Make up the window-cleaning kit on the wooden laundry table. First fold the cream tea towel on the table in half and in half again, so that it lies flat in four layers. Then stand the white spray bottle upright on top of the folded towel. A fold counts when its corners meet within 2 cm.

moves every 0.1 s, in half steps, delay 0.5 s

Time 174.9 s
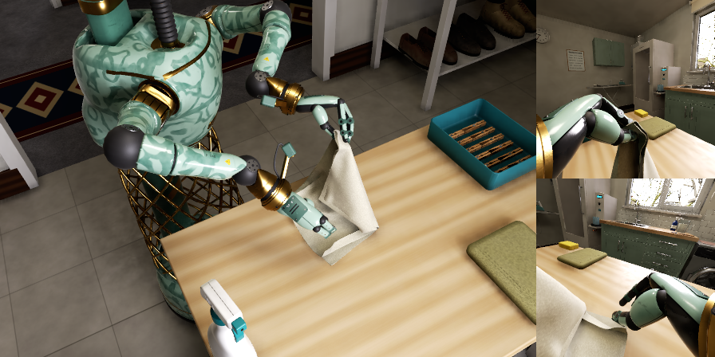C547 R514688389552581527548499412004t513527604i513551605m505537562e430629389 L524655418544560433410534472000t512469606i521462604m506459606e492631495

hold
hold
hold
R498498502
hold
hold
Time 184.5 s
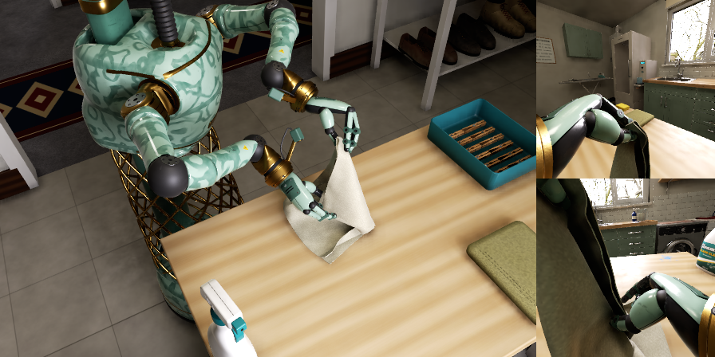C547 R518691403574566513513505401015t513521604i513559605m505537562e444644388 L525655411523564427404526493000t512469606i521462604m506459606e494632497

hold
hold
hold
hold
Rt500505500i500497500
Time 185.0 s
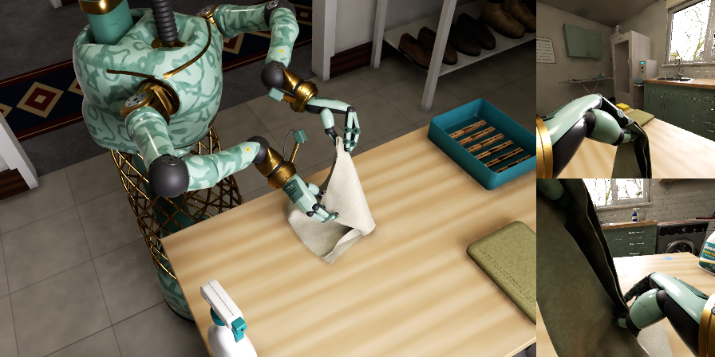C547 R519691403574566512513504401010t513524604i513556604m505537562e444644388 L524655411523564427404526493000t512469606i521462604m506459606e494632497

Rt500504500
Rt500504500
Rt500503500i500497500
Rt500503500
Rt500503500i500497500
Rt500503500i500497500
Rt500503500
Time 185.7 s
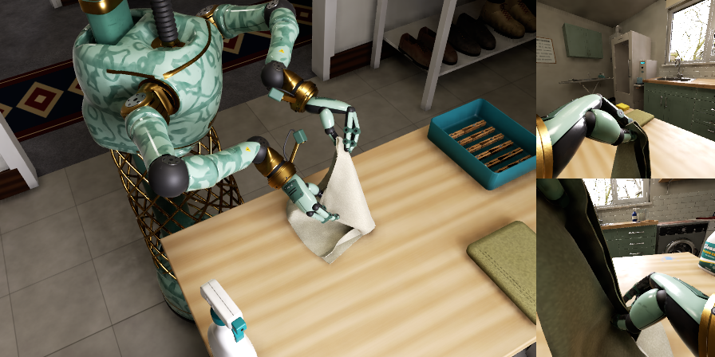C547 R519691403574566513513505401010t513524604i513556605m505537562e444644388 L524655411523564427404526493000t512469606i521462604m506459606e494632497

Rt500503500i500497500
Rt500504500i500497500
Ri500497500
Rt499504500i500497500
Rt499504500i500496500
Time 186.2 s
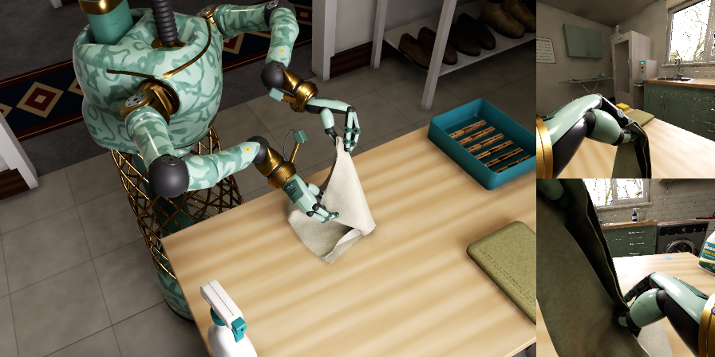C547 R519691403574566513513505401003t513528604i513552605m505537562e444644388 L524655411523564427404526493000t512469606i521462604m506459606e494632497

Rt500504500
Rt500504500i500496500
Rt500505500i500495500
Rt500506500
Rt500507499i501493498
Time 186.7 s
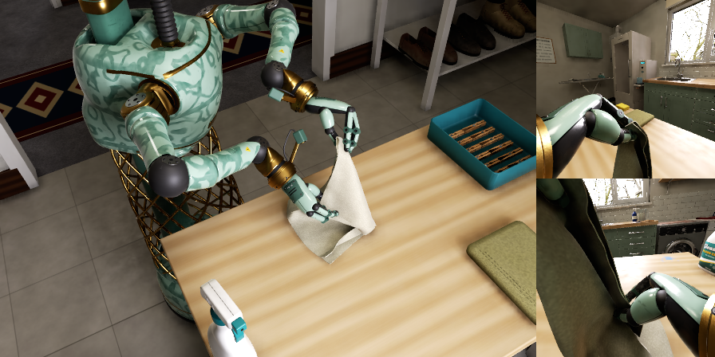C547 R519691403574566513513505401000t513533604i513548605m505537562e444644388 L524655411523564427404526493000t512469606i521462604m506459606e494632497

Ri501492498
Rt501512496i502488496m500500499
Rt502518494i504481493m500500497
Rt502523491i504477490
Rm500500497
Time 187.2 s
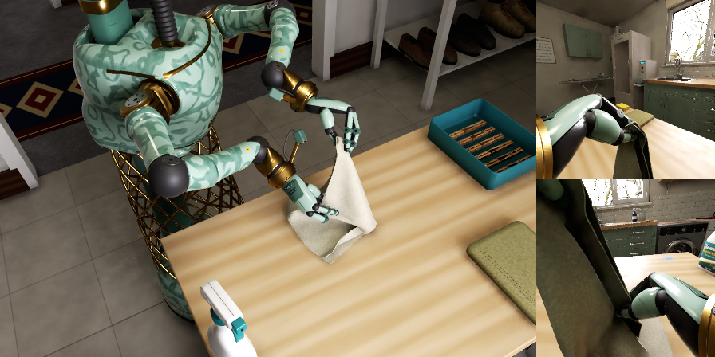C547 R519691403574566513513505401000t512535606i513547606m505537562e444644388 L524655411523564427404526493000t512469606i521462604m506459606e494632497

Rm500500497
Rt502524491
Ri504478490m500500497
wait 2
Rm500500497
R503494494494492501500 L497500506
R508484483485482505500 L497500510
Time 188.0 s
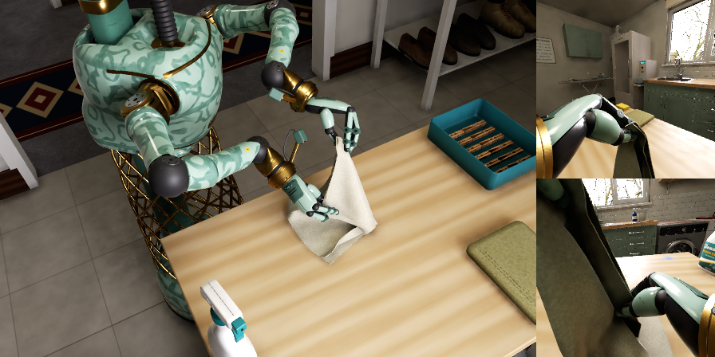C547 R519691403574566512513505401000t512535606i514546606m505537557e444644388 L524655411523564427404526493000t512469606i521462604m506459606e494632497

R509478475481476508500m500500498 L495500510
R511476473479472508500m500500498 L495502510500500502500
R511476473477472508500 L497502512
R511476475477472508500m500500498 L497502512
R513476475479472510500 L497502512
R511476473479474510500 L495502512500498502500
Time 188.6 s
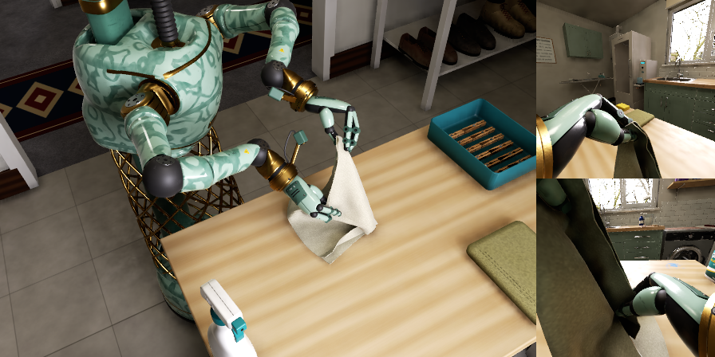C547 R520688398569571516527495404000t512535606i513546606m505538555e440643387 L524655412523564427404526493000t512469606i521462604m506459606e495632498

R511474475479472508500 L495502512
R510474479477472508500m500499499 L495502512
R512474485477474508500 L497502512
R515470491479472508500 L497502512498500502500
R514468497479472508500 L495504514
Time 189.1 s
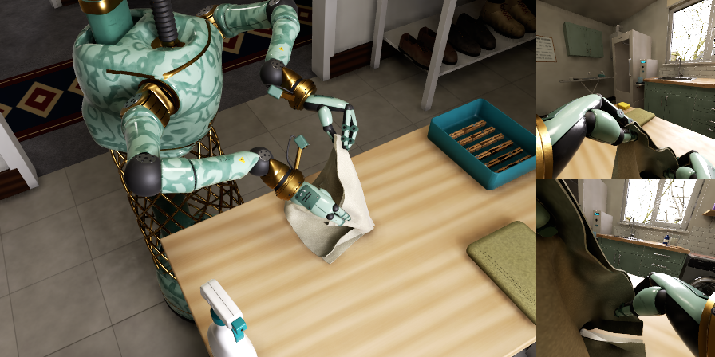C547 R523683391559579517550481415000t512535606i514546606m505539554e434640386 L524655414523564427404525492000t512469606i521462604m506459606e496631500

R514468501477474508500e517480512 L495504514
R514468503477472508500 L493504513500498500500
R514468503479472508500 L493504513500498502500
R514466501477474508500 L495504514
R516466502477472508500 L495504514
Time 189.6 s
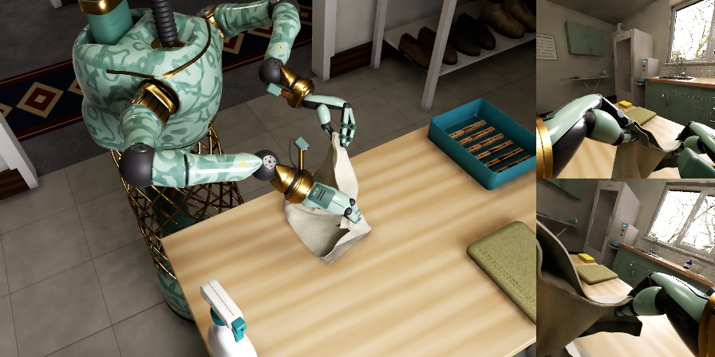C547 R527675387547587514573470439000t512535606i514546606m505538553e434634388 L523656417522564426403524491000t512469606i521462604m506459606e497631502

R516468504477472510500 L495504514
R514470505477472510500 L493504511500500502500
R512470505479472508500 L493504511498498502500
R512468505479472508500 L495504514
R510476505483478506500 L495504512
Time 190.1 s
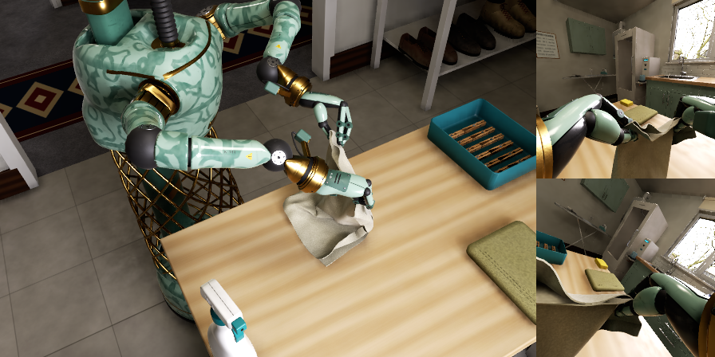C547 R532666386537593507588467467000t511535606i514546606m505538553e439628392 L522658419522564426403523490000t512469606i521462604m506459606e498631504

R504488504
Lt503476491
R496500504498500500500
hold
hold
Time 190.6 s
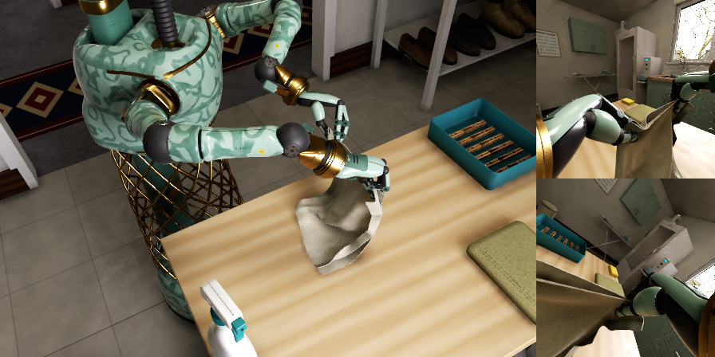C547 R536659386530595499595470493000t511535606i514546606m505538553e446629394 L521659421523563426403522489000t512469606i521462604m506459606e498631506

R498498504
hold
hold
R499502506500500498500 L501502506
R516510516499500492500 L519510514500498500500
R534518526495502485500 L536518524500496498500e516522516
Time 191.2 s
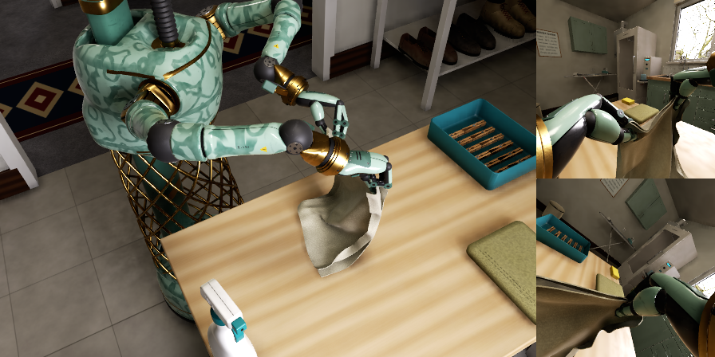C547 R536658386529596498595471494000t511535606i514546606m505538553e446629394 L521659421523563426403522489000t512469606i521461604m506459606e498631506

R543524531494504481500 L545522529500496496500
R543524533494502479500 L547522531500496496500
R541524530494502481500 L545522529500494498500
R539524530494504481500e541502530 L542524526500494498500
R533526528496502483500e538516522 L536524524498494496500
R529528529497500486500 L530524523
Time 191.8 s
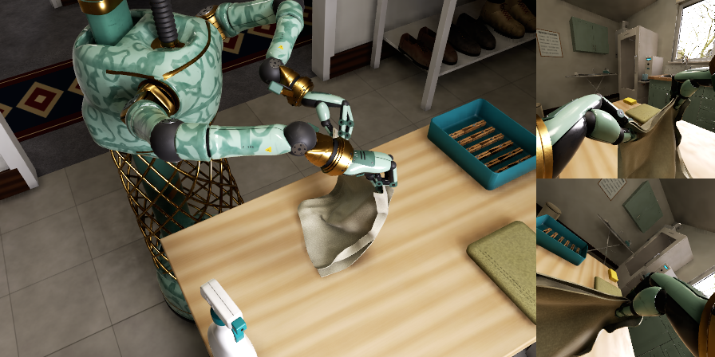C547 R543662390538592495592462494000t511535606i514545606m505538553e450629396 L528662425525563427404523488000t512469606i521461604m506459606e501634509

R526526525497500488500 L528524521500496498500
R524524519497502488500 L528524519500496498500
R524526519497502490500 L526524519500496498500
R522528518497502490500 L524526519500496498500
R522528520497502490500 L522528518
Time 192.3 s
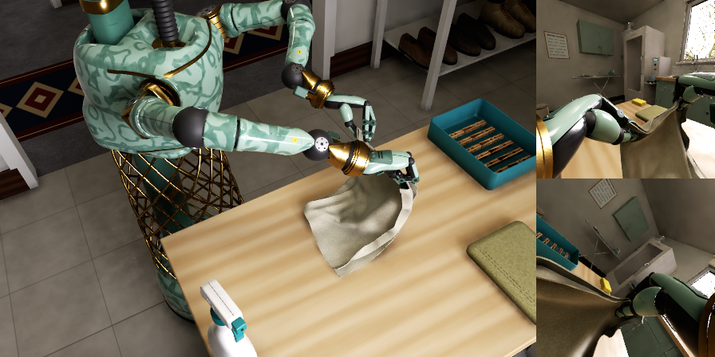C547 R554668396551586490586449495000t511535606i514545606m505538553e458632401 L539668431530562427405526483000t512469606i521461604m506459606e504638514

R522528518497500490500 L522528516500498498500
R522528518497500490500 L524528517500496498500
R522528520497500492500e527556531 L524528519500496498500e502518496
R520522522497500492500e523566534 L520524516e502526502
R516516518497500492500e518572538 L515520514500498498500e504526502
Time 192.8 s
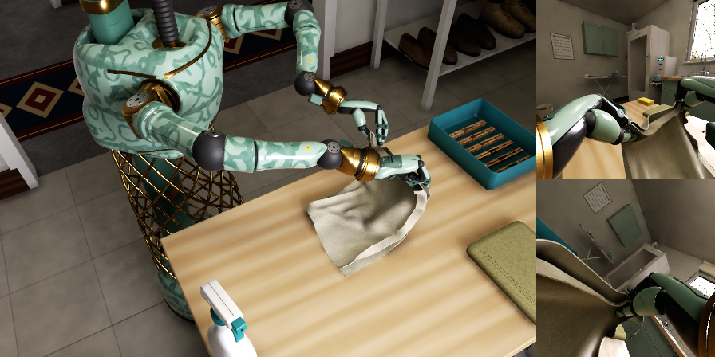C547 R562675401559580487580440494000t511535606i514545606m505538553e463646401 L547675435533562429406527480000t512469606i521461604m506459606e506643516

R513516513497502492500e517570548 L513518511
R511516509499502492500e520562558 L513516511498498498500
R511520507499502494500e523540567 L515518514
R509522509498502496500e524516563 L515518514500498498500e497502490
R503514510498502496500 L509510509e497496486
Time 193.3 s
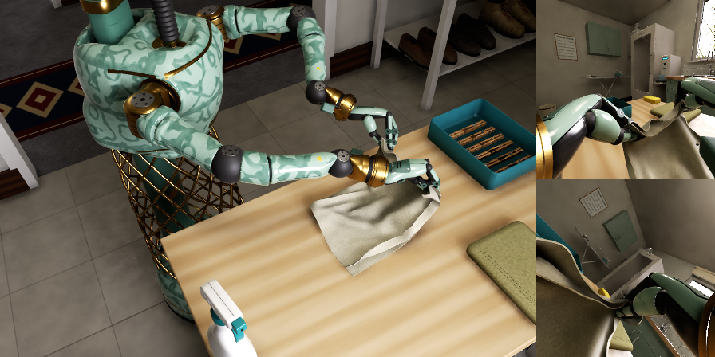C547 R570682405565574485575434496000t511535606i514545606m505538553e468662408 L554683439535562430407529478000t512469606i521461604m506459606e507648517

Le499500492
L496500502
hold
hold
R491496505
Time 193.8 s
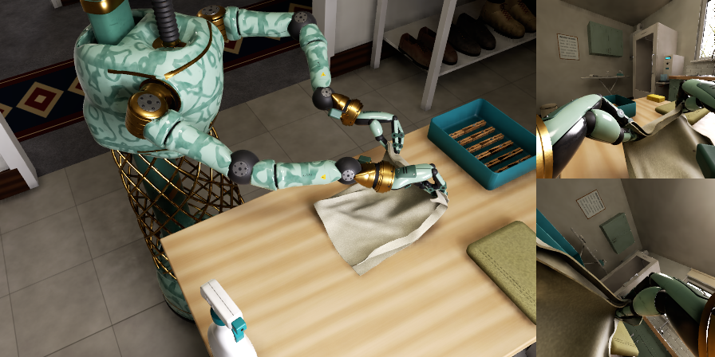C547 R574688407568571484572430496000t511535606i514545606m505538553e473672421 L558688441538561430408530477000t512469606i521461604m506459606e507650517

hold
hold
R479484494499498510500 L481488494502500504500
R463472484498494520500 L466476482501502510500
R457470484498492522500e481482446 L460474478503504512500
R457472484498494522500e487468450 L460476478503504510500
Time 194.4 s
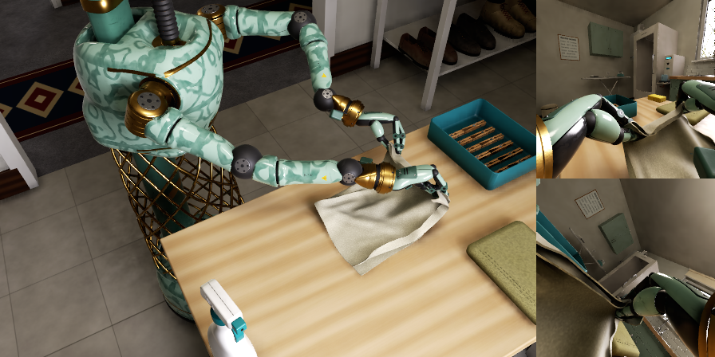C547 R575688407569570483571430496000t511535606i514545606m505538553e473671421 L558688441538561430408530477000t512469606i521461604m506459606e507650517

R460476482500494524500e490458461 L460478478503504510500
R460480482499492526500e493456471 L460482478501504512500
R459486484497492526500e494462479 L458488478501504514500
R460490482497492526500e497464486 L456490477503504514500
R460496480497492526500 L456496477503504512500
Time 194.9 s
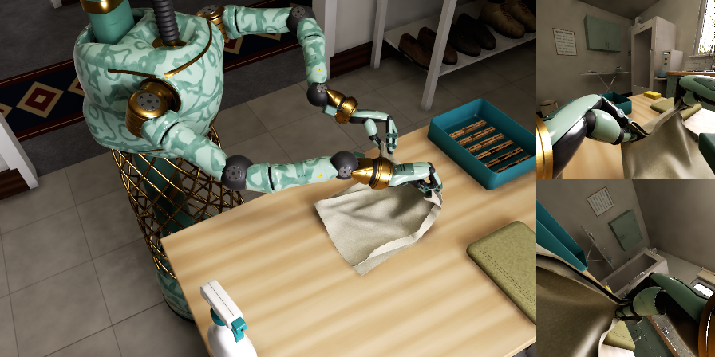C547 R567682403558580485581441500000t511535606i514545606m505538553e468668410 L550683436531565431405523479000t512469606i521461604m506459606e506645515

R460502480498494524500 L456502477503504510500
R458508482498494522500 L458510478503504510500
R458512482500494520500 L458514480501502510500
R460514482500494520500 L458518480501502510500
R460516482498496520500 L460518480501504510500
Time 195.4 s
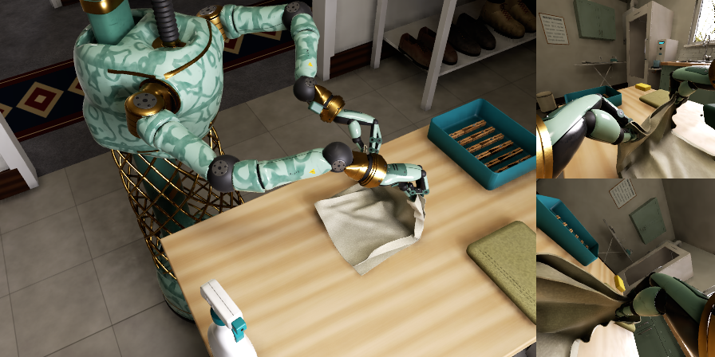C547 R557680397538592487593463507000t511535605i514545606m505538553e465659402 L539680429521569431402512483000t512469606i521461604m506459606e504640510

R461516484498496518500 L464516482501502508500
R467514487499496514500 L469514487501502506500
R481508494499498508500 L481508494
R492502501
R496500504 L498500504500500502500
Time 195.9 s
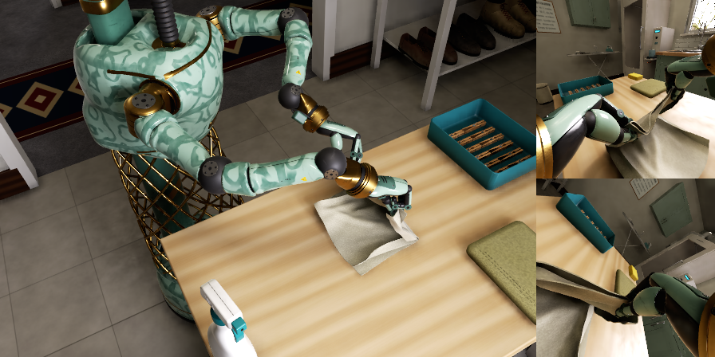C547 R546684390520597487597481513000t511535605i514545606m505538553e461657399 L528684422512572432401503486000t512469606i521461604m506459606e501641503

hold
hold
hold
hold
hold
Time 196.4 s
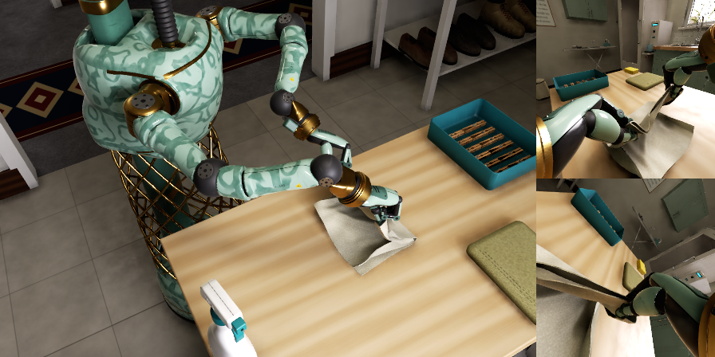C547 R542686388514598487598488514000t511535605i514545606m505538553e460656398 L523686420509573432401500486000t512469606i521461604m506459606e500642501

R493500505
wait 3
R488510499503494486500 L494510501499498492500
R481522492507490473500 L488520497499496486500
R477526488509488469500 L483524494500496484500
R477526490511488469500e456534479 L484522494498496482500
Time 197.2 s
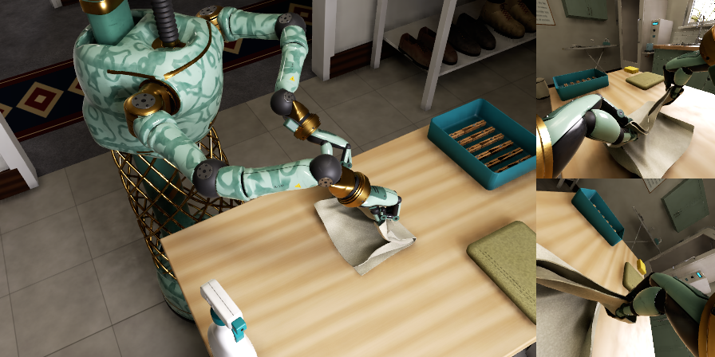C547 R541686388514598487598488514000t510535605i514545606m505538553e460657397 L523686420509573432401499486000t512469606i521461604m506459606e500642501

R479528492511488469500e459530486 L486524497498496484500
R481530492509488471500e471530493 L488524497497496486500
R484528494506492477500 L490524497499496488500
R488526495504494482500 L490522497499498490500
R490526497503494486500e503520506 L490522499499498494500e491534487
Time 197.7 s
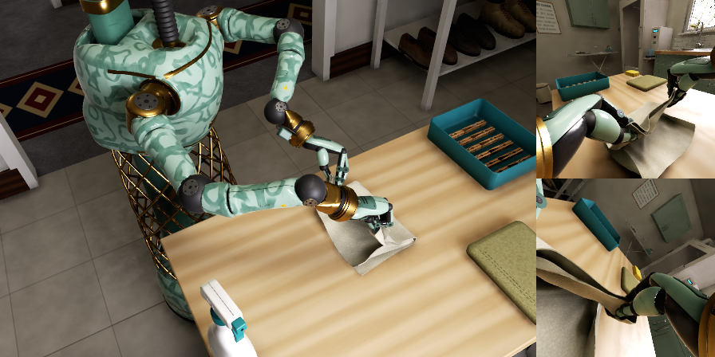C547 R539690386533594494593469520000t510535605i514545606m505538553e448665391 L521690419518571432402510484000t512469606i521461604m506459606e497645496

R488526499503496488500e501526510 L492522499501498494500e491538489
R488524499503496488500e503530512 L492522499501498494500
R490522499503496490500 L492518499499498494500
R494510501501498492500 L494510499
R496502504
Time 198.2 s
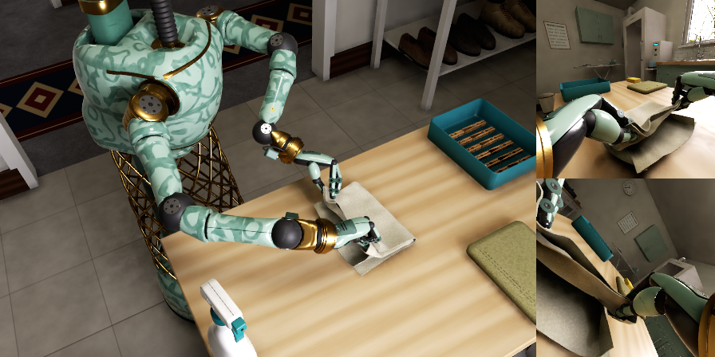C547 R536698383553584504581447525000t510535605i514545606m505538553e442672390 L519697417529567432404521481000t512469606i521461604m506459606e494652491

R498498504500500500500
hold
L500498504
hold
hold
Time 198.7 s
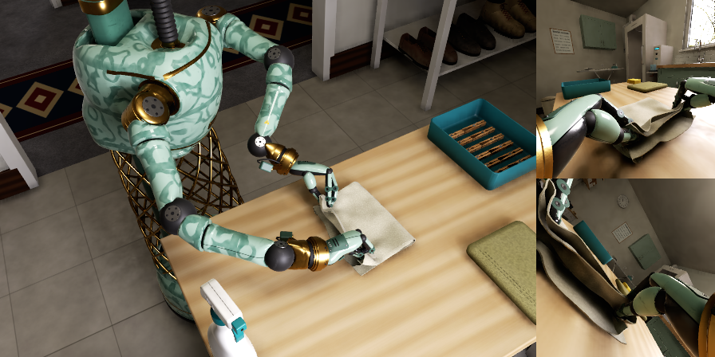C547 R534703382561579508575440526000t510535605i514545606m505538553e441677392 L518701415532566432405525479000t512469606i521461604m506459606e492657489

R497496506
R501494506t504519493i504481492m500499501 Lt502480492i496506497m498508495
R503494506t503505497i501494497m500499503 Lt501493497i499497500m499498498
R501494506t502500499i500498499m500498506e512490499 L498498504t501495499i499496501m499498499
R501492506t502491498i499508499m500499508 L496498504t501505499i501487501m500488499
R502492504t503497499i500503500 L496498502t502500499i500491500m500494500
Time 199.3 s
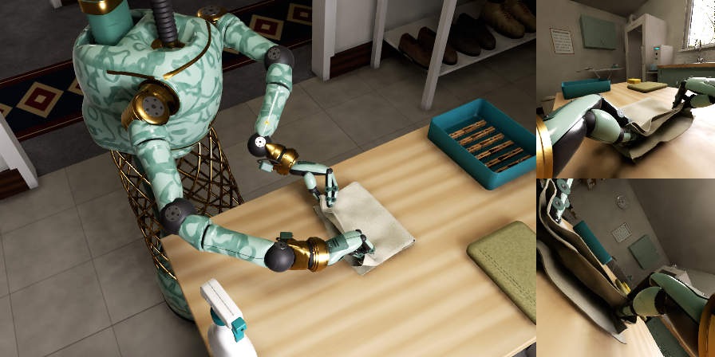C547 R534703382560579508576440526000t510535605i514545606m505538553e441677392 L518701416532566432405525479000t512469606i521461604m506459606e492656489

R503494506t502489498i499512499 L496498502t502509499i500484498m500488500
R503494506t500496500i499505500 Lt501502499i500495499m500498500
R501494506t499489500i499511500e512492501 L498498504t500510500i500491500m500492500
R500494504t500495501i500504501e510492501 L498496504t500505500i500497501m500497500
R490494499t500492500i500508500e502494498 L493490509t500510500i500491501m500491500
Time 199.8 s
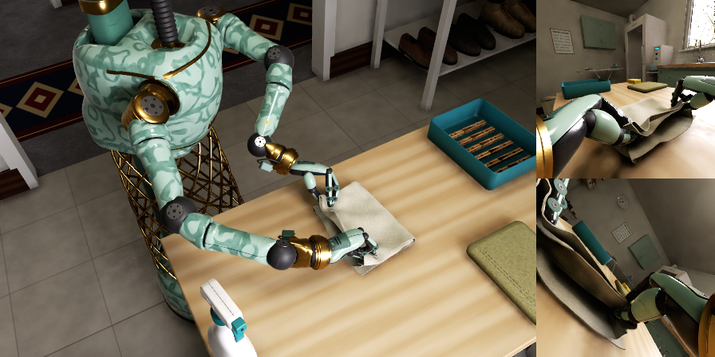C547 R536702382560579508576440526000t512530604i513548605m505536561e442675391 L518701415532566432405525479005t512470605i520453605m505451605e492656489

R481494494t500497500i500503500e490496495 L490486515t500504500i500497500m500496500
R477494494t500495500i500505500 L490486517t500506500i500494500m500494500
R477494492 L492484519i500497500m500497500
R473494489i500503500 L492482521t500504500i500496500m500497500
R469492489500500502500t500499500i500501500 L490480521t500501500i500499500m500499500
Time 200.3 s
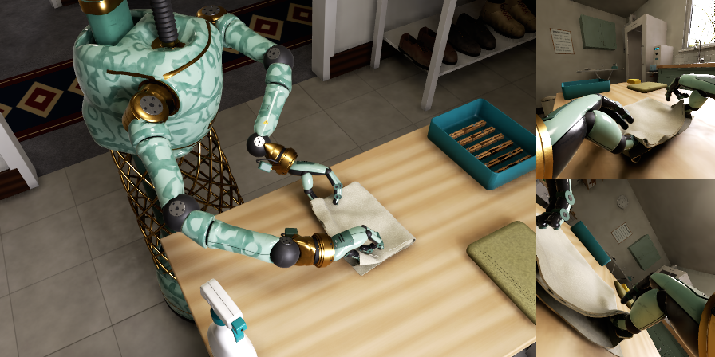C547 R536701382560579508576440526015t513520604i513559606m505536562e443673391 L517700416532566432405525479024t513479604i520442605m505443605e493655490

R471486489497500508500 L488478517502502504500
R477484494494500517500t500502500i500499500 L489478511503504508500
R482482500493500527500t500506499i500494499 L492482501503504510500t500495500i500502500m500502500
R487480505491502531500t500503500i500497500 L495484493503504514500t500497500i500503500m500503500
R491480505489502533500t500505499i500495499 L495484491504506517500t500497500i500502500m500502500
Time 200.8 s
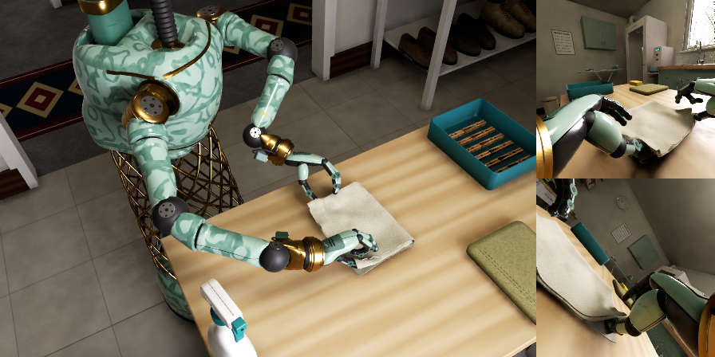C547 R530700379560580508576440526022t513515604i513564606m505536562e437671388 L515695420532566432405525479036t513485604i520436605m505437605e495651493

R491480505490502535500t500501500i500499500 L495482491504506517500t500492499i499504500m500504499
R491480505490502535500t500503500i500496500 L495482491505506515500t500499500i500501500m500501500
R491482505491502533500t500499501i500500501 L493484491505506515500t500494499i500503500m500504499
R491488505494502521500t500505499i500495499 L494490495t500502500i500499500m500499500
Rt500499500i500501500 Li500501500m500500501
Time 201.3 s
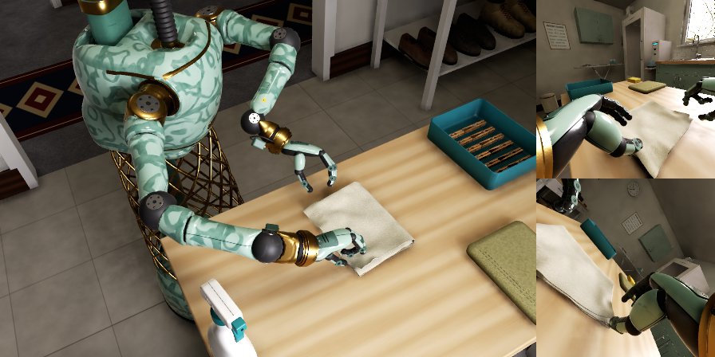C547 R525696377542591502587459528017t513519604i513560605m505536562e437661386 L513691420523571433403516483030t513481604i520438605m505439605e497647495

Lt500503501m500499501
hold
hold
hold
R499498506
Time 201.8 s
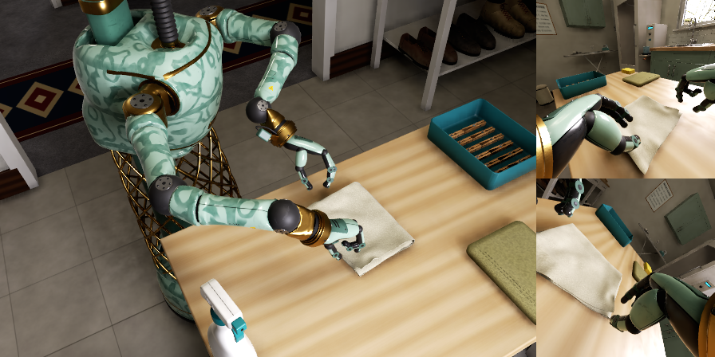C547 R523692377517598495595486529012t513522604i513557605m505536562e442654387 L511688418512575435401505488024t513477604i520441605m505441605e497644496

R501498506
hold
hold
hold
L499500510500516502500t500501500i500499500
L502500518500532502500
